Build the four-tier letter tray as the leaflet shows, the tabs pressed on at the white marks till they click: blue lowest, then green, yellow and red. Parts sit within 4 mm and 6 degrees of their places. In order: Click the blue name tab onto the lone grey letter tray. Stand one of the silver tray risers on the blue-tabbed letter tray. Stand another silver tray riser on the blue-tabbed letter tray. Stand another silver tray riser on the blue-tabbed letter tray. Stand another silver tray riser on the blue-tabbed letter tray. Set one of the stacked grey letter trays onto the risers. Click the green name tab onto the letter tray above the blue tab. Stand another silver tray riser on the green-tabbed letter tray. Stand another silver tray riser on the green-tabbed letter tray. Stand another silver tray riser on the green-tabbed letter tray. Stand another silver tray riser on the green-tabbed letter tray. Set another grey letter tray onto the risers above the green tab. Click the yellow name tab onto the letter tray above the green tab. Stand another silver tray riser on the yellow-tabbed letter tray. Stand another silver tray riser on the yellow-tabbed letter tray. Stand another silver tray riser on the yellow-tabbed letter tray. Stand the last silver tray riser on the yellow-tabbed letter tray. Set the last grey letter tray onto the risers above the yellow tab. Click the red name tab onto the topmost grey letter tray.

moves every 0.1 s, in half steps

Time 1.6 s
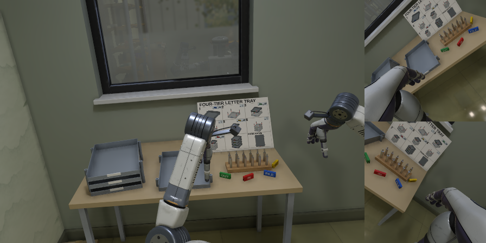C521 R616632481500600500498500600096t515488623i521606624m504606625r487607622l472604602e676636432 L507626449500600500502500400096t515512623i521394624m504394625r487393622l472396602e477645388

hold
E510507
E533522
E559539
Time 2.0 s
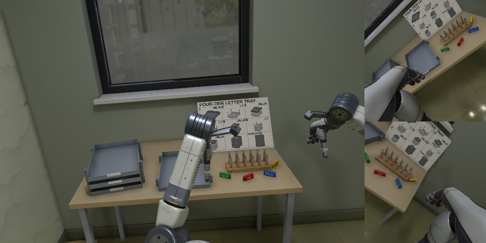C521 R616632482500600500498500600096t515488623i521606624m504606625r487607622l472604602e676636432 L507626449500600500502500400096t515512623i521394624m504394625r487393622l472396602e477645388

E572547
E561540
hold
hold
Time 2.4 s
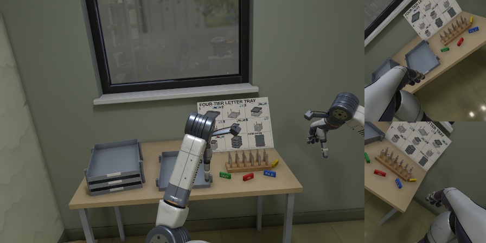C521 R616632482500600500498500600096t515488623i521606624m504606625r487607622l472604602e676636432 L507626449500600500502500400096t515512623i521394624m504394625r487393622l472396602e477645388

hold
hold
hold
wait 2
L489498509499498509500
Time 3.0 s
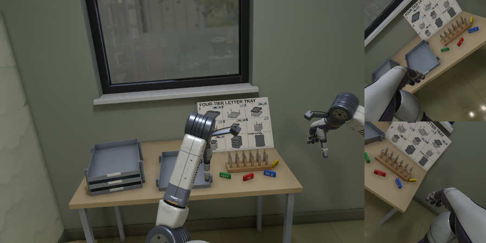C521 R616632481500600500498500600096t515488623i521606624m504606625r487607622l472604602e676636432 L507626449500600500502500400096t515512623i521394624m504394625r487393622l472396602e477645388

L476500517499496519500e497480493
L462526530499496529500e487478474
L451558534499494536500e479496461
L448580536498494540500e481514465
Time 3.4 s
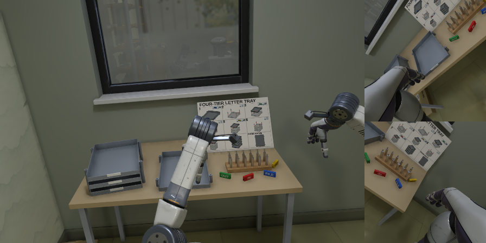C521 R616632481500600500498500600096t515488623i521606624m504606625r487607622l472604602e676636432 L500631454482598499505499400096t515512623i521394624m504394625r487393622l472396602e475642384

L450588536500494539500e485524472
L457590533499494533500e489526478
L464584526498494528500
L480556515498498516500
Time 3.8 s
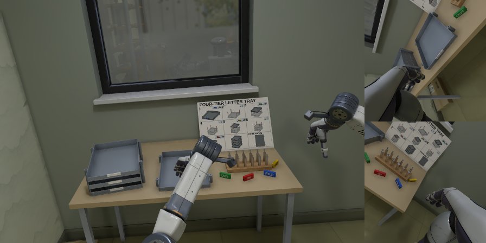C521 R616632482500600500498500600096t515488623i521606624m504606625r487607622l472604602e676636432 L489650461458591495510499401096t515512623i521394624m504394625r487393622l472396602e473647379

L491526506500500507500
hold
hold
L500500500
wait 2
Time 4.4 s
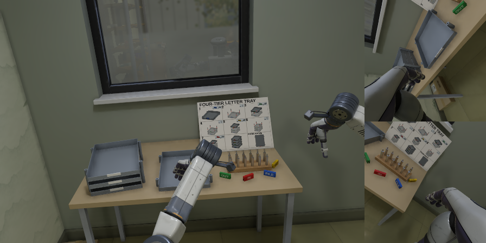C521 R616632482500600500498500600096t515488623i521606624m504606625r487607622l472604602e676636432 L488652461457590495510500400096t515512623i521394624m504394625r487393622l472396602e473648378

R500498500 L500498500
R500492500e500492500 L500492500e500492500
R500484500e500484500 L500484500e500482500
R500474500e500474500 L500474500e500472500
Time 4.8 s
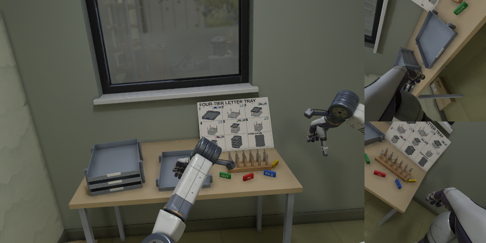C521 R616630482500600500498500600096t515488623i521606624m504606625r487607622l472604602e676634432 L488650461457590495510500400096t515512623i521394624m504394625r487393622l472396602e473646378

R500468500e500466500 L500466500e500466500
R500458500e500460500 L500458500e500462503
R500452500e500454500 L500452500e500456503
R500444500e497446500 L500444500e502450504
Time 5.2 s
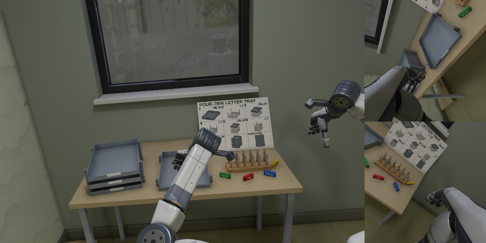C521 R616621482500600500498500600096t515488623i521606624m504606625r487607622l472604602e676626432 L488641461457590495510500400096t515512623i521394624m504394625r487393622l472396602e473638379

R500446500e498448499 L500446500e500450503
R500456500e500456500 L500456500e500456500
R500458500e500458500 L500458500e500458500
R500456500e500456500 L500456500e500454500
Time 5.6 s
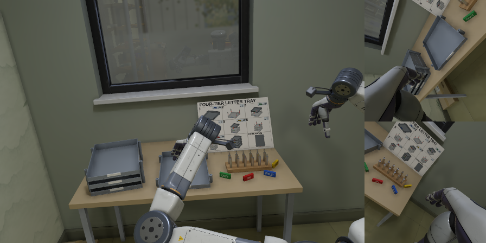C521 R616611482500600500498500600096t515488623i521606624m504606625r487607622l472604602e676616432 L488631461457590495510500400096t515512623i521394624m504394625r487393622l472396602e473629379

R500456500e500456500 L500456500e500456500
R501456498e500456500 L500456500e500456500
R500458500e500458500 L500458500e500458500
R500462500e502462501 L500462500e500460500
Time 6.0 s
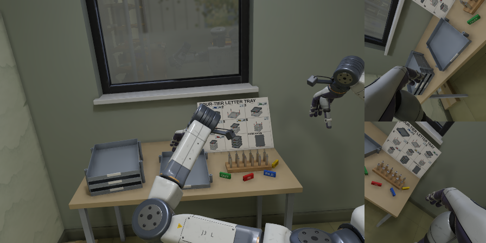C521 R616603481500600500498500600096t515488623i521606624m504606625r487607622l472604602e675607431 L488623461457590495510500400096t515512623i521394624m504394625r487393622l472396602e473620379

R500460500e502458501 L500460500e500458500
R500454500e500454500 L500454500e500452500
R500454500e500454500 L500454500e500454500
R500454500e500454500 L500454500e500456500
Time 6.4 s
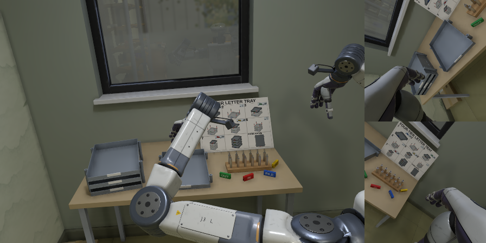C521 R616593481500600500498500600096t515488623i521606624m504606625r487607622l472604602e676599432 L488613461457590495510500400096t515512623i521394624m504394625r487393622l472396602e473611379

R500452500e500452500 L500452500e500452500
R502452501e500452500 L500452500e500452500
R500456500e500456500 L500454500e500454500
R500456500e500456500 L500456500e500456500
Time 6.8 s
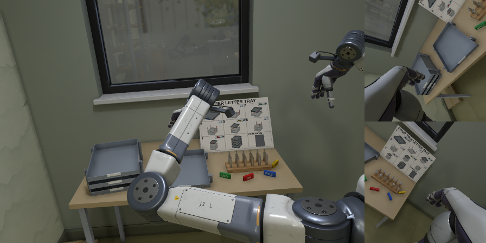C521 R616584481500600500498500600096t515488623i521606624m504606625r487607622l472604602e676589431 L488604461457590495510500400096t515512623i521394624m504394625r487393622l472396602e473602379

R500458500e500458500 L500458500e500456500
R500460500e500460500 L500460500e500460500
R500460500e500460500 L500460500e500460500
R500458500e500458500 L500458500e500458500
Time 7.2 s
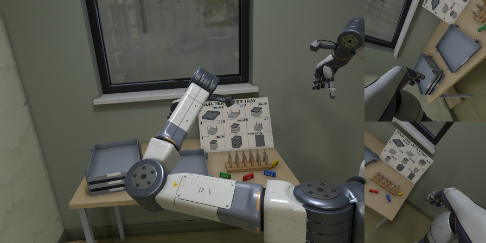C521 R616575482500600500498500600096t515488623i521606624m504606625r487607622l472604602e676581431 L488595461457590495510500400096t515512623i521394624m504394625r487393622l472396602e473593379

R500458500e500458500 L500458500e500458500
R500460500e500460500 L500460500e500460500
R500460500e500460500 L500460500e500460500
R500460500e500460500 L500460500e500460500
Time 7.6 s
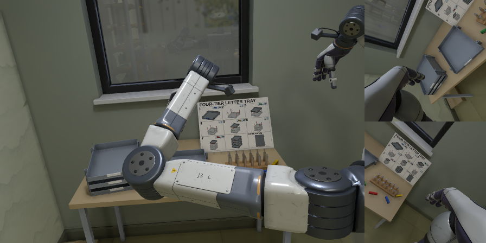C521 R616567482500600500498500600096t515488623i521606624m504606625r487607622l472604602e676572431 L488587461457590495510500400096t515512623i521394624m504394625r487393622l472396602e473585379

R500460500e500460500 L500460500e500460500
R500460500e500460500 L500462500e500460500
R500462500e500462500 L500462500e500460500
R500468500e502466501 L500468500e500464497
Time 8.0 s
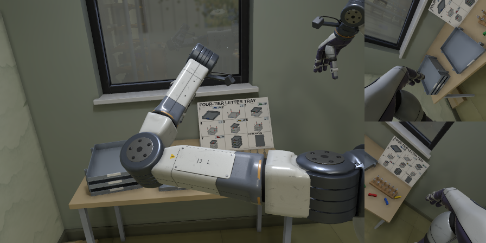C521 R616559481500600500498500600096t515488623i521606624m504606625r487607622l472604602e676564431 L488579461457590495510500400096t515512623i521394624m504394625r487393622l472396602e473577379

R500476500e504472501 L500476500e498466496
R500486500 L500486500e500478497
Le498492496
hold
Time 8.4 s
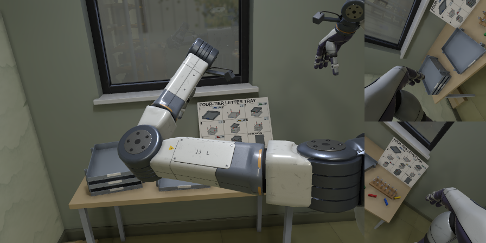C521 R616557481500600500498500600096t515488623i521606624m504606625r487607622l472604602e676561432 L488577461457590496510500400096t515512623i521394624m504394625r487393622l472396602e473572378

R499498502
hold
hold
hold
B503500501
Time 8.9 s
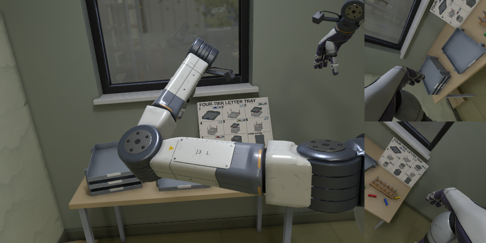C521 R616557482500600500498500600096t515488623i521606624m504606625r487607622l472604602e676560432 L488577461457590495510500400096t515512623i521394624m504394625r487393622l472396602e473572378

B511500503
B522500506
B533499509
B542499512
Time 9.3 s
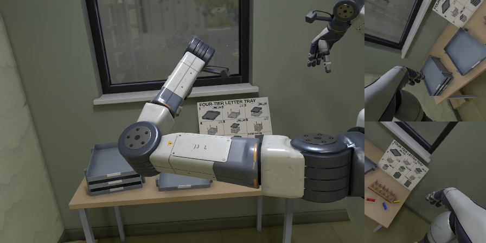C521 R613556491500600500496500600096t515488623i521606624m504606625r487607622l472604602e674560441 L486576468457590495512500401096t515512623i521394624m504394625r487393622l472396602e472572384

B551499514
B558498516
B563497518
B565496519
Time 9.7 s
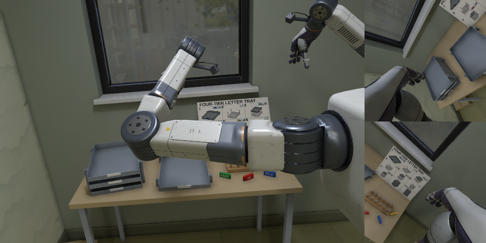C521 R605557517500600500491500600096t515488623i521606624m504606625r487607622l472604602e669560468 L479577488457590493517500401096t515512623i521394624m504394625r487393622l472396602e469572402

B567495519
B566494518
B565493518
B561493517
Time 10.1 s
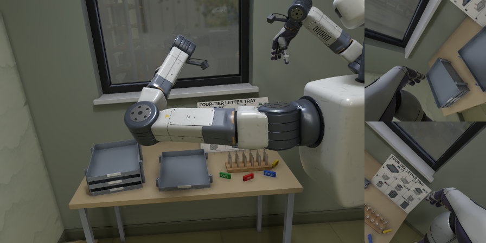C521 R596557546500600500485500599096t515488623i521606624m504606625r487607622l472604602e663560500 L472577510458590490522500402096t515512623i521394624m504394625r487393622l472396602e467572423

B555493516
B547493514
B538494511
B529495508
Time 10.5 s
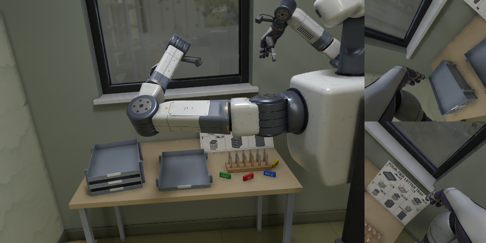C521 R590557564500600499482501598096t515488623i521606624m504606625r487607622l472604602e658560523 L468577523458590488526499403096t515512623i521394624m504394625r487393622l472396602e466572438

B519496506
B508499503
hold
hold
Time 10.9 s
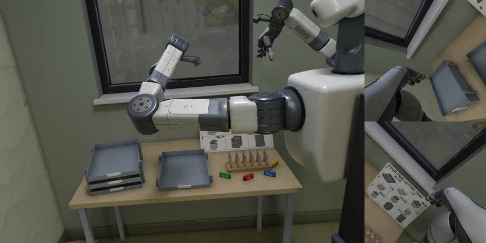C521 R589557568500600500481500598096t515488623i521606624m504606625r487607622l472604602e656560529 L467577526458590488527499404096t515512623i521394624m504394625r487393622l472396602e465572441

hold
hold
hold
hold
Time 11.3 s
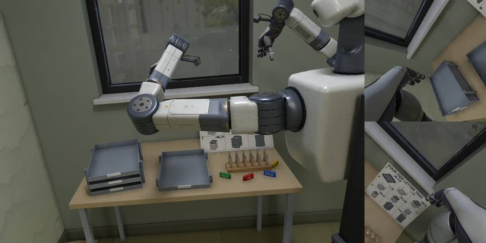C521 R589557568500600500481500598096t515488623i521606624m504606625r487607622l472604602e657560528 L467577526458590488527500404096t515512623i521394624m504394625r487393622l472396602e465572441

hold
hold
hold
hold
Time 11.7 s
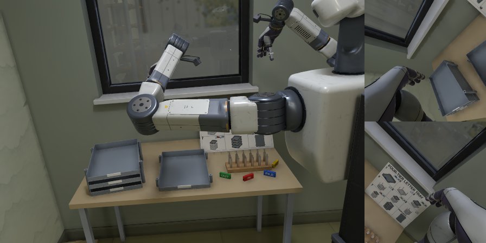C521 R589557567500600500481500598096t515488623i521606624m504606625r487607622l472604602e657560528 L467577525458590488527500404096t515512623i521394624m504394625r487393622l472396602e465572441

hold
Li499500500m500505500r500501500
Li497500500m500529496r500518501l500505503
Li496500500m501553477r501547490l503533506
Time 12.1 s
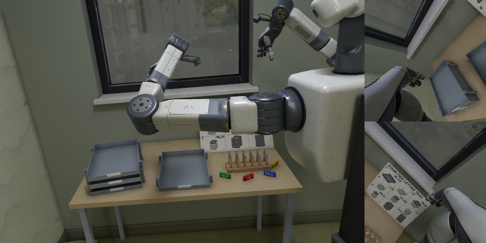C521 R589557568500600500481500598096t515488623i521606624m504606625r487607622l472604602e657560529 L467577526458590488527500404093t515512623i519394624m504414623r488405623l472399604e465572441

Li495500500m502552460r502562461l507560489
Lm502530456r502543450l507556460
Lm501510472r501516458l502528455
Lm500501489r501502481l501505473
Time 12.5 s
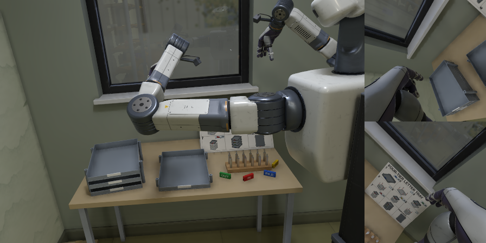C521 R589557568500600500481500598096t515488623i521606624m504606625r487607622l472604602e657560529 L467577526458590488527500404072t515512623i515395624m506456577r490459573l478462571e465572441

Lm500501497l501500492
Lr500500498l501500498
Lr500500499l501500498
hold
Ll500500498
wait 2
Ll500499499
hold
Ll500500499
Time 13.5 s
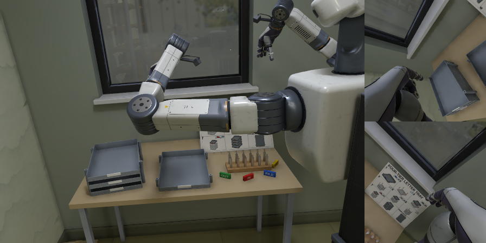C521 R589557567500600500481500598096t515488623i521606624m504606625r487607622l472604602e657560529 L467577526458590488527500404072t515512623i515395624m506457574r490460566l479461560e465572441

L497510500499500501500
L492530503499500504500
L486560506497498508500
L479590510497496514500
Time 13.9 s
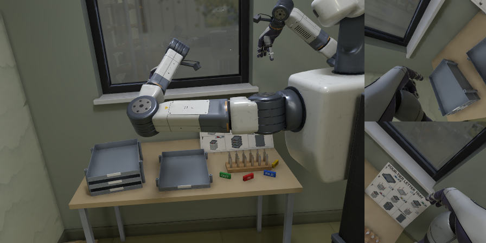C521 R589557567500600500481500598096t515488623i521606624m504606625r487607622l472604602e657560529 L465582526455589487527499404072t515512623i515395624m506457574r490460566l478461559e465574440

L476610510496496516500
L476618510496498516500
L479616510497498514500
L479618510497498514500
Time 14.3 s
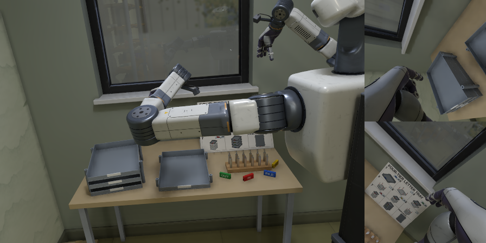C521 R589557568500600500481500598096t515488623i521606624m504606625r487607622l472604602e657560529 L460605528447583483529500404072t515512623i515395624m506457574r490460566l478461559e465580436

L479618510496498516500
L476618510496498516500e506528508
L479618510497498514500e507528513
L479618510496498513500
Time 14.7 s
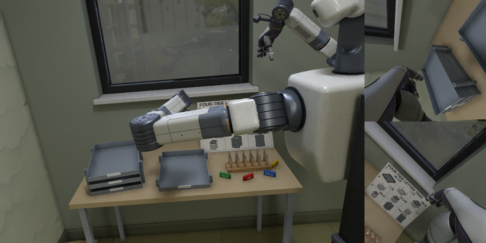C521 R589557568500600500481500598096t515488623i521606624m504606625r487607622l472604602e657560529 L455629530439576480531500405072t515512623i515395624m506457574r490460566l478461559e466586438

L479618510496498513500
L477620509497498514500
L479618507497498514500
L480618509496498513500
